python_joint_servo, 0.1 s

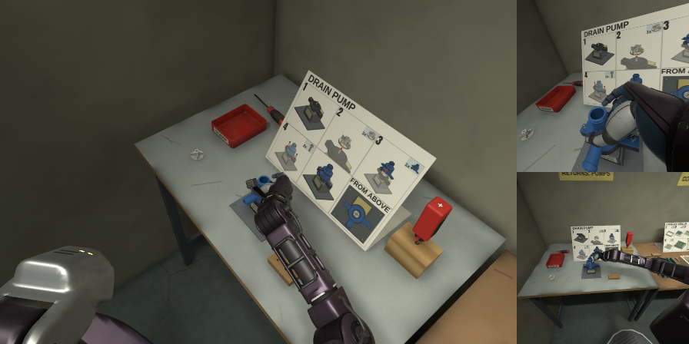R joints 56 15 -64 94 17 -59 110, 592 117 134, 25 75 -62, 95 -32 -1, 36, tips 13 6 105, 13 73 105, 5 36 63, -8 34 55, -18 33 50. Torso joints 680. Base. Camera 82 -195 891, 54 35 -77, 55 -84 0
arm.servo_j([0.974, 0.256, -1.115, 1.640, 0.297, -1.034, 1.923])
arm.gripper.move(0.036)
arm.move_thumb(0.013, 0.006, 0.105)
arm.move_index(0.013, 0.073, 0.105)
arm.move_middle(0.005, 0.036, 0.063)
arm.move_ring(-0.008, 0.034, 0.055)
arm.move_little(-0.018, 0.033, 0.050)
torso.move(0.680)
base.move(0.000, 0.000, 0.000)

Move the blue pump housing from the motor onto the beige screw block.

arm.gripper.move(0.029)
arm.move_thumb(0.013, 0.011, 0.105)
arm.move_index(0.013, 0.067, 0.105)
